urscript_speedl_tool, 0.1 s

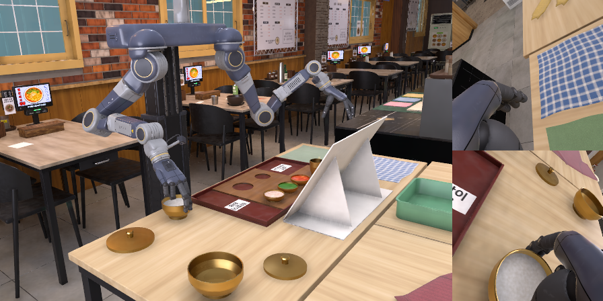R -171 498 1132, 0 100 1, 64 0 -77, 96, tips 15 -11 123, 24 102 125, 6 104 125, -10 40 66, -22 39 60. L 481 363 1711, 0 100 0, -94 0 35, 96, tips 15 12 123, 21 -106 124, 4 -106 125, -13 -107 122, -28 -104 102. Base. Camera 547, -1 28 96, 100 4 0

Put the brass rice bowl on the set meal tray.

speedl(in_tool([0.000, 0.000, 0.000, 0.00, 0.00, 0.00]), a=5) # right
rq_move(5) # right
set_thumb([0.000, -0.027, -0.004]) # right
set_index([-0.001, 0.012, 0.002]) # right
set_middle([0.000, -0.022, 0.000]) # right
set_ring([0.000, 0.000, 0.000]) # right
set_little([0.000, 0.000, 0.000]) # right
speedl(in_tool([0.000, 0.000, 0.000, 0.00, 0.00, 0.00]), a=5) # left
rq_move(0) # left
set_thumb([0.000, 0.000, 0.000]) # left
set_index([0.000, 0.000, 0.000]) # left
set_middle([0.000, 0.000, 0.000]) # left
set_ring([0.000, 0.000, 0.000]) # left
set_little([0.000, 0.000, 0.000]) # left
set_base([0.000, 0.000, 0.00])
